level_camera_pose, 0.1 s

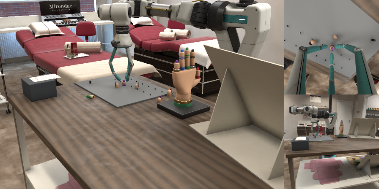R -88 381 1324, 0 100 0, -59 0 81, 32, tips 0 -22 199, 19 11 199, -19 12 200. Base. Camera 1285, -1 33 94, 100 2 0
R478595581500600500441500581032t500500500i500500500m500500500 B500500500

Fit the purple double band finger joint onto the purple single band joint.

R478599581500600500441500581032
